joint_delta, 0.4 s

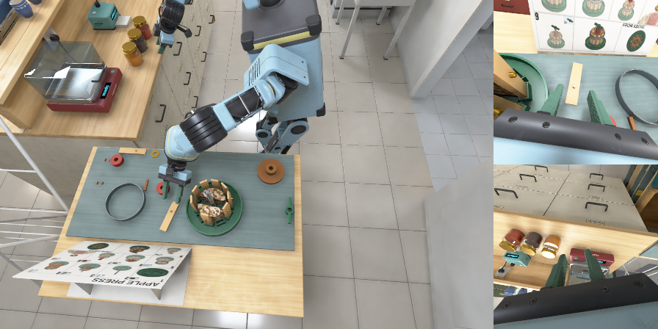R joints 131 23 -113 110 77 -75 73, 510 -99 242, 53 -12 -84, -19 95 -26, 34. L joints -44 133 12 112 51 -69 -33, 429 531 75, 25 71 -66, 94 -34 -1, 46. Torso joints 493. Base. Camera 103 893 1051, 4 -45 -89, -100 0 -4

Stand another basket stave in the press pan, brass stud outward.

R501501500500500500500500 L445503508462473518523500 B500500500
